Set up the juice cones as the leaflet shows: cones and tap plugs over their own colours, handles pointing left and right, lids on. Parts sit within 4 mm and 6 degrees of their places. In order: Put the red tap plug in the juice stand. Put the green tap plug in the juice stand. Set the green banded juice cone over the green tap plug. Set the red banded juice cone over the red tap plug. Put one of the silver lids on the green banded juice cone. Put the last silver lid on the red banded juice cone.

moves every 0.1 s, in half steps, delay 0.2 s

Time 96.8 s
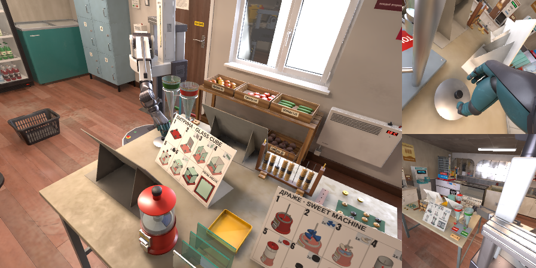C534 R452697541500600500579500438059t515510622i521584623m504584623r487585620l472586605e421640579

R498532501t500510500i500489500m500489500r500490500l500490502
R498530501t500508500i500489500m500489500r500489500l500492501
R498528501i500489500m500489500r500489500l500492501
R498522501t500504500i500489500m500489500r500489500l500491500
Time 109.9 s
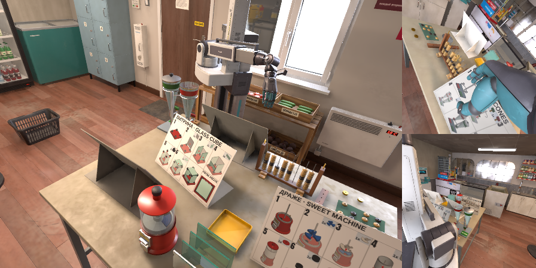C534 R605635535501600500489500401060t515510622i521585623m504585623r487586619l473586605e591588585

B454536476
B454536476
B453537476
B454536477
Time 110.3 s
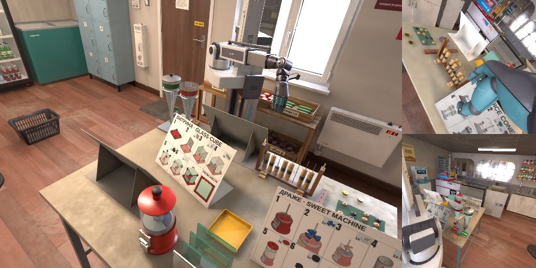C534 R616635521501600500482500402060t515510622i521585623m504585623r487586619l473586605e605588572

B454536477
B454536477
B454537476
B454536476
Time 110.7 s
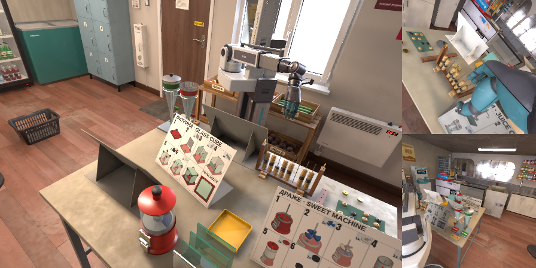C534 R626635507501600500476500403060t515510622i521585623m504585623r487586619l473586605e619588558

B454536477
B455535477
B455536477
B456534478
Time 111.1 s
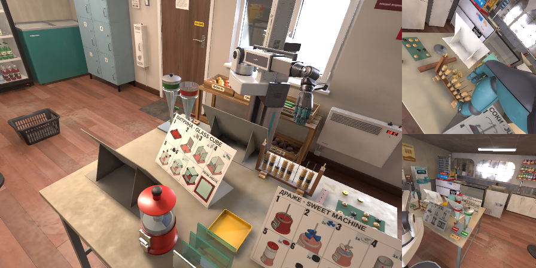C534 R635635491501600500469500405060t515510622i521585623m504585623r487586619l473586605e631588543

B456534478
B457534478
B458533478
B459532479
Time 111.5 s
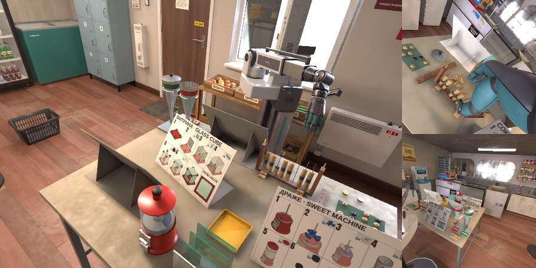C534 R643635476501600500463500407060t515510622i521585623m504585623r487586619l473586605e642588528

B459532479
B460532480
B461530480
B462530480
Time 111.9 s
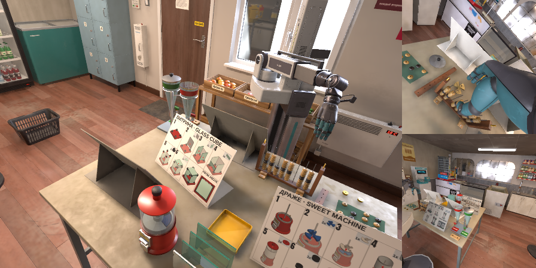C534 R649636462501600500458500409060t515510622i521585623m504585623r487586619l473586605e651588514

B462529481
B464528482
B465528482
B466527483
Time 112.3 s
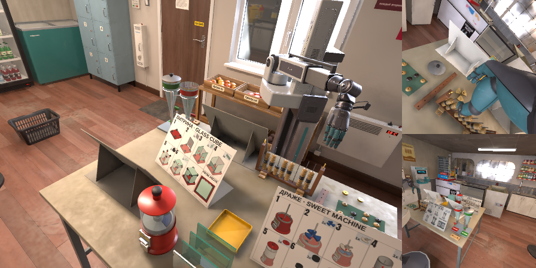C534 R654635448501600500452500412060t515510622i521585623m504585623r487586619l473586605e659588500

B466526483
B468524484
B470523485
B471522485
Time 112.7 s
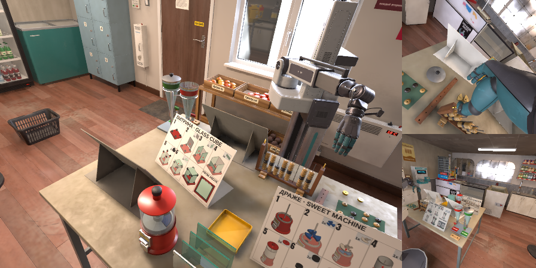C534 R658636436501600500448500414060t515510622i521585623m504585623r487586619l473586605e665588487

B473521486
B473521486
B475520487
B476518488
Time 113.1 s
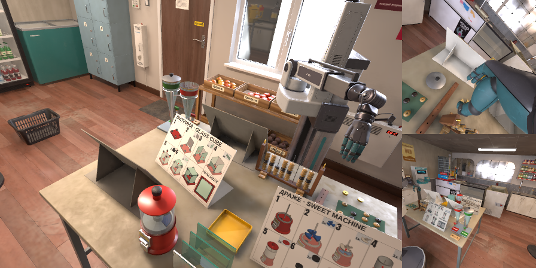C534 R660635425501600500445500417060t515510622i521585623m504585623r487586619l473586605e670588476

B478517489
B479516490
B481515491
B482513491
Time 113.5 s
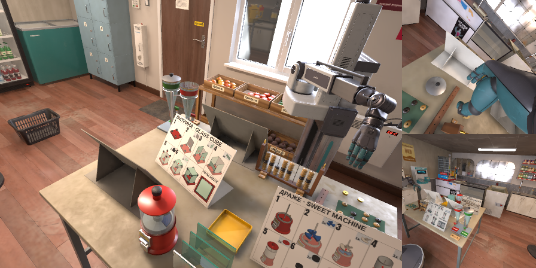C534 R662635417501600500442500419060t515510622i521585623m504585623r487586619l473586605e674588468

B484512492
B486511493
B487510493
B489509494
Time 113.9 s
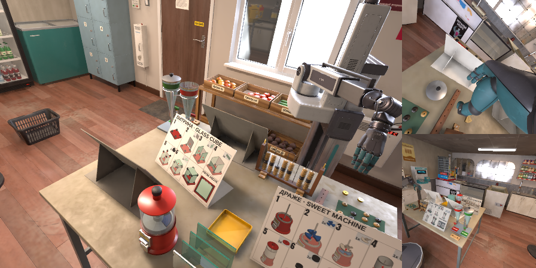C534 R663635411501600500440500420060t515510622i521585623m504585623r487586619l473586605e676588461

B491507495
B492506496
B494504497
B496503498
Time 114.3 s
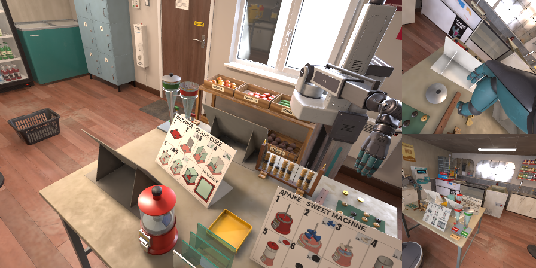C534 R663635407501600500439500421060t515510622i521585623m504585623r487586619l473586605e677588457

B497502499
hold
hold
hold
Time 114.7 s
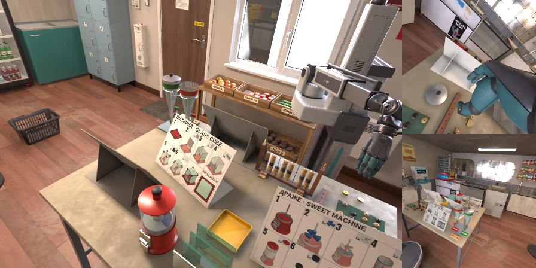C534 R664635406501600500439500421060t515510622i521585623m504585623r487586619l473586605e678588456

hold
hold
R499522496
R497548489
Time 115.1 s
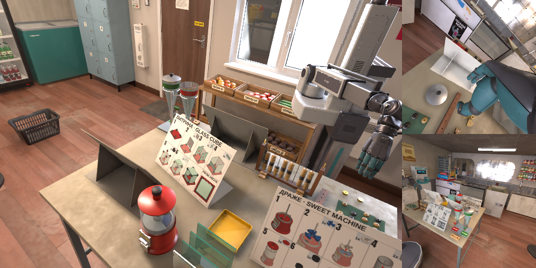C534 R664635406501600500439500421060t515510622i521585623m504585623r487586619l473586605e678588456

R496574482
R495590478500502500500
R494596476
R495598474
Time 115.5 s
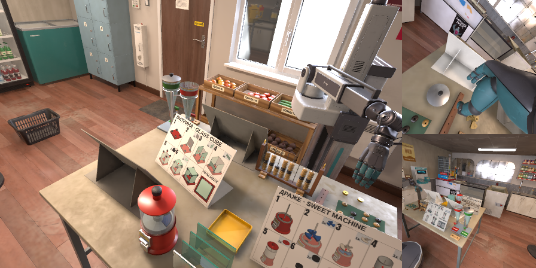C534 R663650402501600500438500421060t515510622i521585623m504585623r487586619l473586605e678600452

R495600474
R494598476
R496598476
R496598476
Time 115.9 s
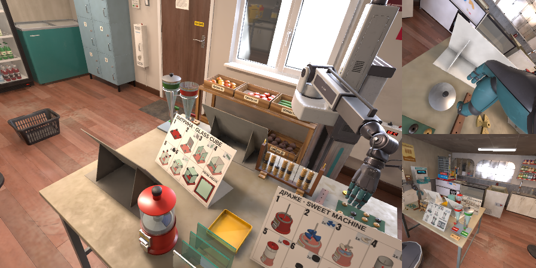C534 R662671396501600500438500422060t515510622i521585623m504585623r487586619l473586605e677618446

R497590481500502500500
R497580487
R498558491
R499536498
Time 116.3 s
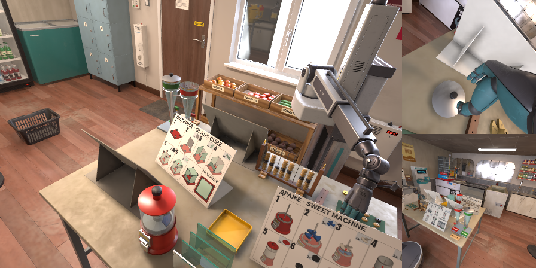C534 R662691391501600501437501422060t515510622i521585623m504585623r487586619l473586605e677635440

R498518501
hold
hold
hold
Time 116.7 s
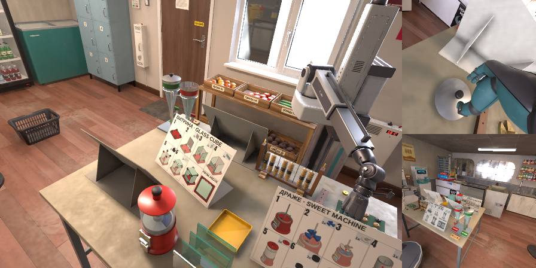C534 R662696391500600500437501422060t515510622i521585623m504585623r487586619l473586605e676640440

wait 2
R499508502t500501500i500499500m500498500r500498500l500499500
R499518502t500504500i500495500m500495500r500495500l500495501
R499526502t500508500i500492500m500492500r500491500l500492502
R499528502t500510500i500490500m500490500r500489500
R499528504498500501500t499509500i500489500m500489500r500489500l500494501
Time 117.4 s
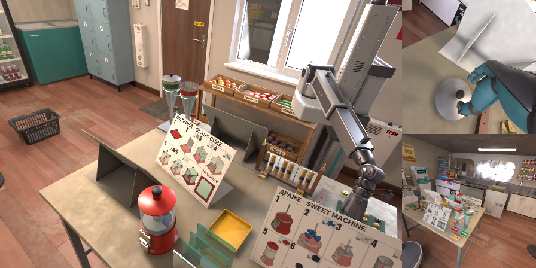C534 R662699391500600500437501422055t515512622i521582623m504582623r487583619l472583606e677643439

R499524504i500489500m500488500r500489500l500493501
R499520502t500505500i500489500m500489500r500489500l500491501
R498516501t500504500i500489499m500489500r500489500l500489500
R498508501t500507500i500494499m500495500r500495500l500489500
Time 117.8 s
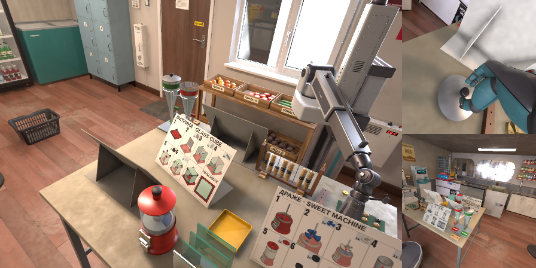C534 R662705391500600499437499422032t515522622i521569623m504568623r487569619l472574608e677648440

Rt500509500i500495499m500501500r500495500
Rt500511500r500497500l500495500
Rt500501500i500502501m500500499r500497500l500497500
Rt501507497i500497499m500495499r500498500l500497500
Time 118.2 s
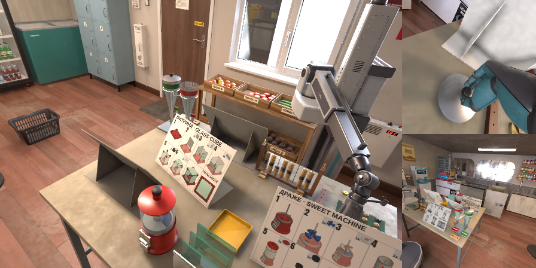C534 R662707391500600499437499422019t515528622i521561622m504563623r487560620l472562608e677649440

Rt502515494i500491498m500492498
Rt502519493i500489497m500492498
Rt502514495i499492498m500494498
R497492503t502515495i499491498m501492498r500498500l500498500
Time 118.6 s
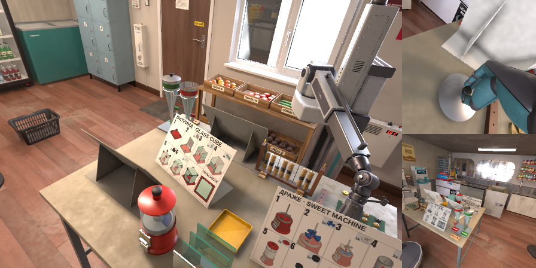C534 R662707391500600499437499422016t515531622i521561622m504562623r487558620l472559608e677649440

R489470510
R476444519501504498500t501515495
R450428539501508498500
R428426553500512500500t501517494
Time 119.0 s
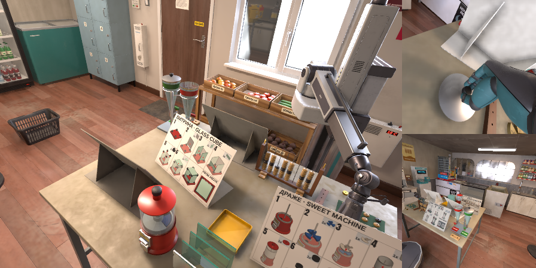C534 R660703392500600499437499422015t516531622i521560622m504561624r487556620l472557608e675644441

R417430565500514500500t501519492i499490497m500492496
R414432568500516500500t501522492i499489497m500491496
R411436569502518501500t501522491i499488496
R411438569502520501500i500487496m501490496
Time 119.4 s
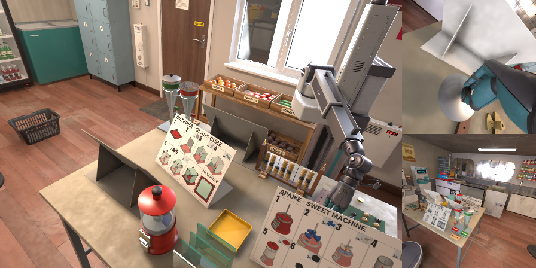C534 R646689403501600499431500428015t516531622i521561622m504561624r487556620l472557608e663632452

R411440571502520501500
R411440571500522500500
R410440573500524500500
R410438573502526501500
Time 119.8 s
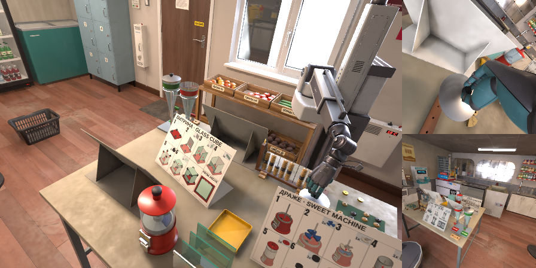C534 R627676417501600500421500438014t515532621i522560622m503562624r487556620l472557608e651621463

R410438573501526502500
R411442571501526502500
R411444569501528502500
R411446571502530501500
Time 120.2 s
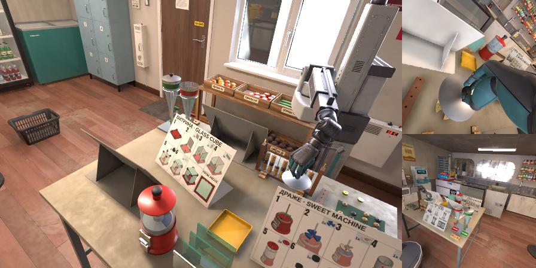C534 R609663432501600499411500454014t515532621i522560622m504562624r487556620l472557608e638610474

R410446573502530501500
R411446578501530502500
R412448580499528502500t501520492m501489495
R412448582500528500500
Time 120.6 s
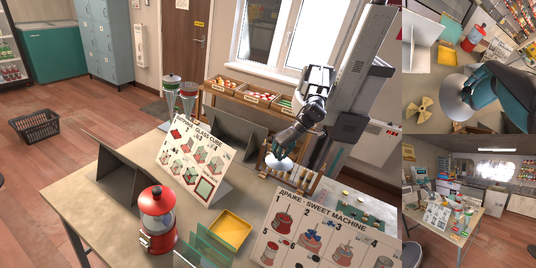C534 R591652447501600500404501473014t515532621i522560622m504562624r487556620l472557608e626601482

R412450582502528501500
R412452582502528501500
R411454584500526500500
R411456586500526500500
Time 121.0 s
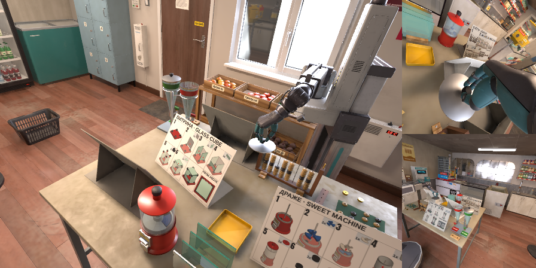C534 R573642463501600500400501493014t515532621i522560622m504562624r487556620l472557608e612593491

R413456586502526501500
R415458587502526501500
R415458587501526502500
R417460587501526502500
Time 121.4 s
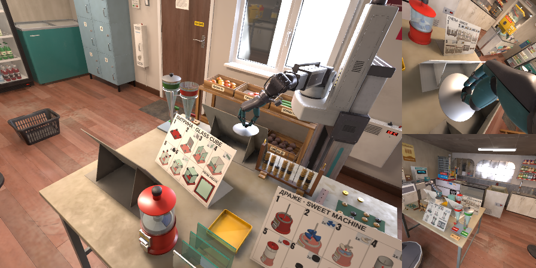C534 R555633481501600499401501512014t515532621i522560622m504562624r487556620l472557608e597585501

R416460589501526502500
R416462591502526501500
R417464594502524501500
R417464594501524502500
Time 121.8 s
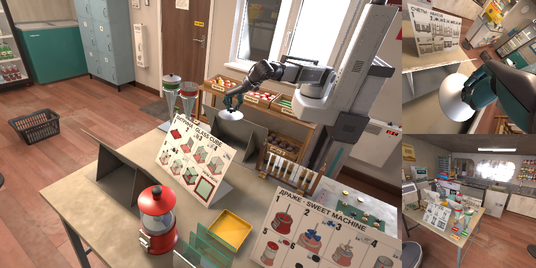C534 R537625499501600499405501530014t515532621i522560622m504562624r487556620l472557608e582578511

R421466595501524502500m501488494
R422468597501524502500
R422472599502520501500
R424476600502518501500
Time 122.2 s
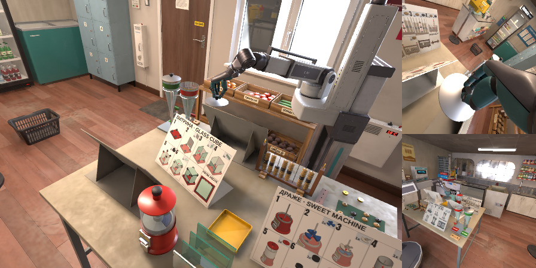C534 R521617518500600500411500546014t515532621i522560622m504562623r487556620l472557608e566572523

R423482602501516502500
R427486605499514502500
R429492605500510500500
R432498606500508500500
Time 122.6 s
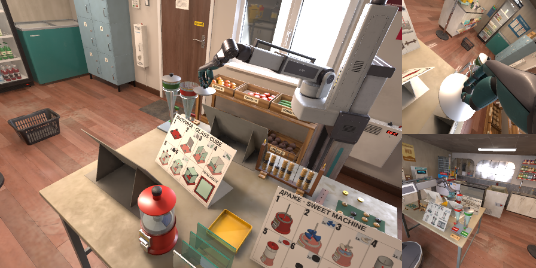C534 R505613539500600500418500557014t515532621i522560622m504562623r487556620l472557608e550569538

R437506603500506500500
R445510599499506502500
R461514577
R476516552
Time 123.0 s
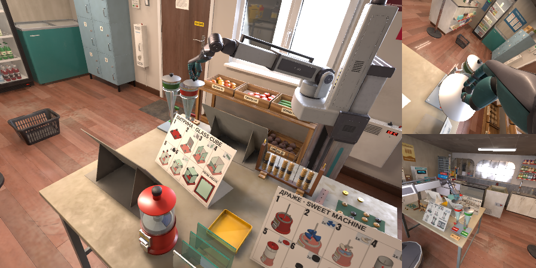C534 R491613561501600499421501562014t515532621i522560622m504562623r487556620l472557608e537569555

R488512524
R496504507
hold
hold
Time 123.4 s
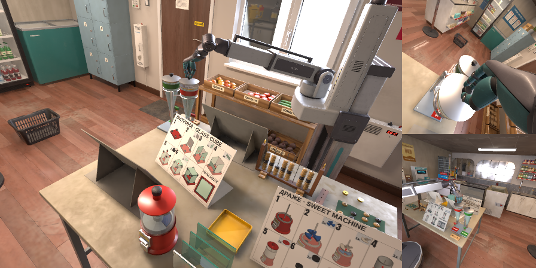C534 R486616569500600499422500562014t515532621i522560622m504562623r487556620l472557608e534571560

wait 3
R501500502
hold
hold
R499500502
hold
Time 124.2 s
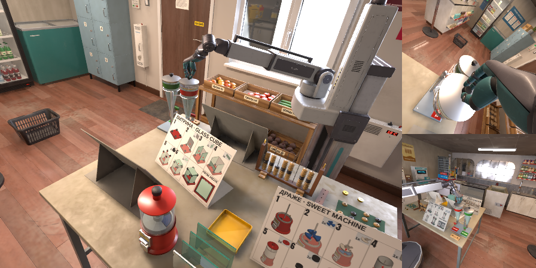C534 R486616569500600500422500562014t515532621i522560622m504562623r487556620l472557608e535571560

Rt501519493i498487496m501487495
R501504502502500499500
R501508502504500499500
R501510502504500499500
R501510502504500501500
R501510502
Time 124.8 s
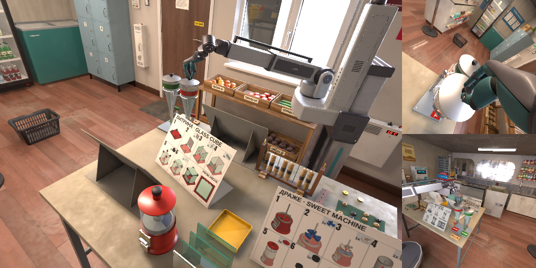C534 R487617569500600502422499562014t515531622i521559622m504561623r487556620l472557608e535573559

R501510502
R501510502
R499512502
R499512502
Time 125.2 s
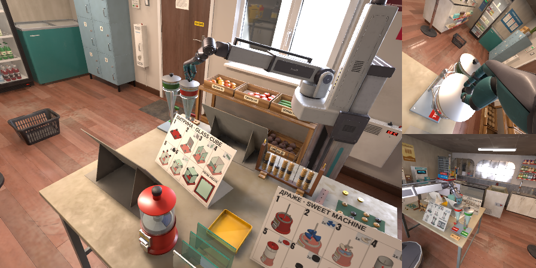C534 R487620569500600503422498562014t515531622i521559622m504561623r487556620l472557608e535575558

R499510502
R499508502
R499508502
R499508504501500498500
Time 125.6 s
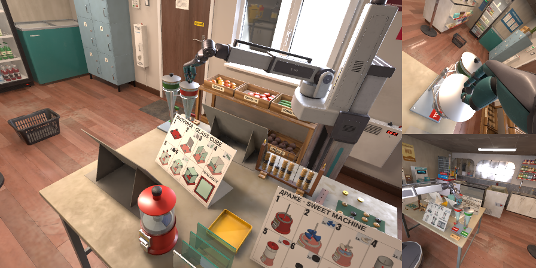C534 R487621569499600503422498562014t515531622i521559622m504561623r487556620l472557608e535577558

hold
R498500501500500500500
R499500502
hold
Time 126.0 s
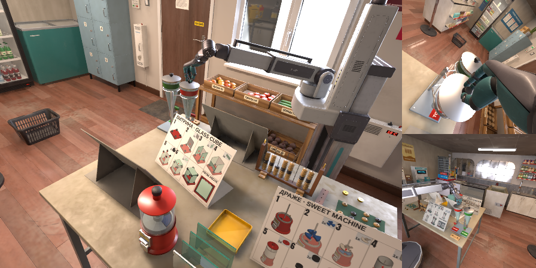C534 R487621569500600504422498562014t515531622i521559622m504561623r487556620l472557608e535577558

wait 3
Rt500512496i499494498m501493497
Rt500501500i500499500m500499500
R499498502t500499500i500501500m500501500r500501500l500501500
hold
R499498504t500500499i500501500m500501499r500502500l500502500
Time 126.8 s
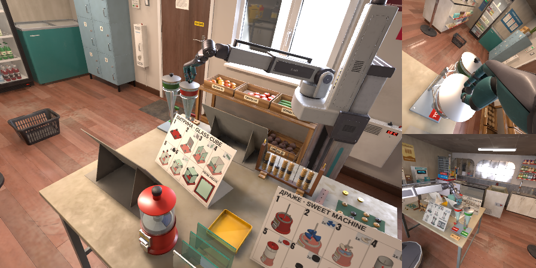C534 R487621569500600504422498562016t515530622i521560622m503562624r487556620l472557608e535576558

R501492504t500499500i500501500r500502500l500502500
R503468503t500496500i500505500m500504500r500505500l500505500
R512442503t500493500i500509500m500508500r500510500l499510500
R538426506t500492500i500511500m500511500r500515500l500514500
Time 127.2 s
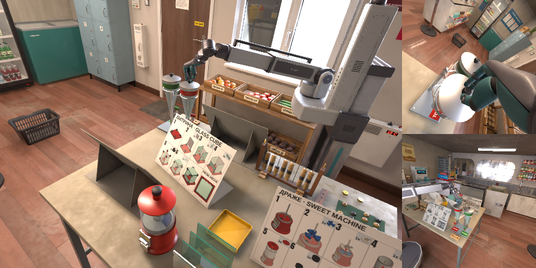C534 R487620570500600504422498562019t515528622i521562623m503563623r487558620l472559608e536574558

R564422507t500491500i500512500m501511499r501511500l500514499
R578424509t500491500i500512500m501510499r500513500l501513499
R574432509t500490500i500512500m500510500r500512500l501512498
R560448508t500489500i500511500m500511500r500514500l500512497
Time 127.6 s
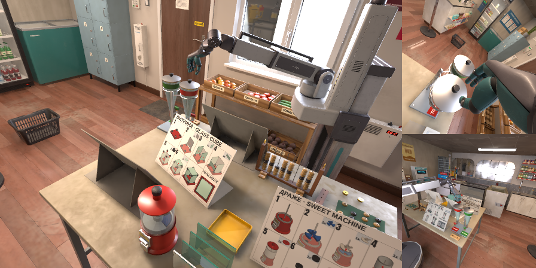C534 R496605570499600504422497562041t515519622i521575623m504576623r488572620l472574608e546561559

R540466506r500510500l500509498
R519484505t500496500
hold
R499500502
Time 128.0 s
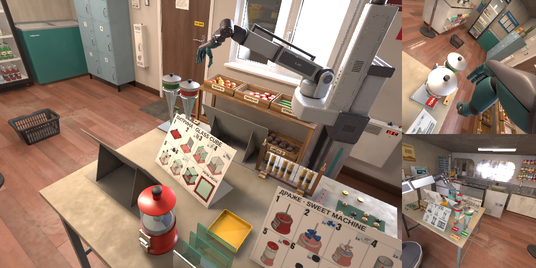C534 R508595571499600504422497562065t515507622i521587623m504587623r487587620l472588605e555555560

hold
hold
hold
hold
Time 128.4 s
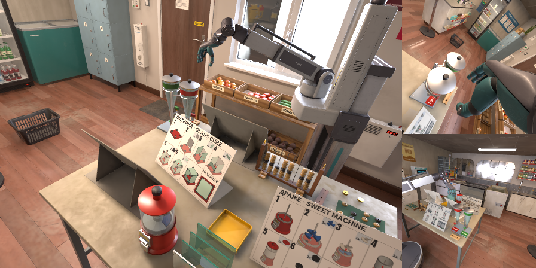C534 R508595571500600504422497562066t515507622i521588623m504588623r487588620l472589604e555554560

hold
hold
hold
hold
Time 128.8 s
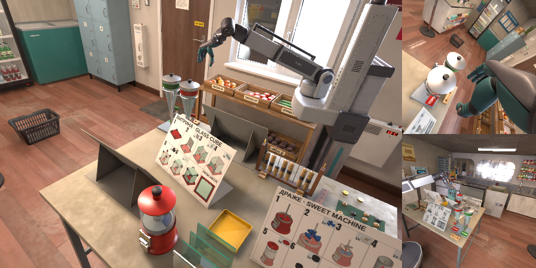C534 R508595571500600504422497562066t515507622i521588623m504588623r487588620l472589604e555554560

hold
hold
hold
hold
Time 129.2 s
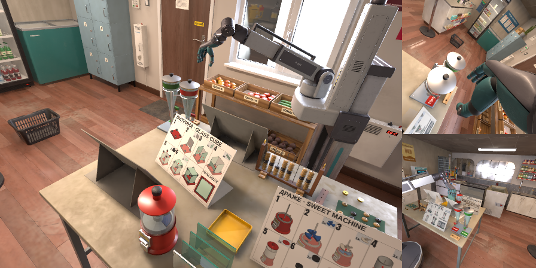C534 R508595571500600504422498562066t515507622i521588623m504588623r487588620l472589604e555554560

done
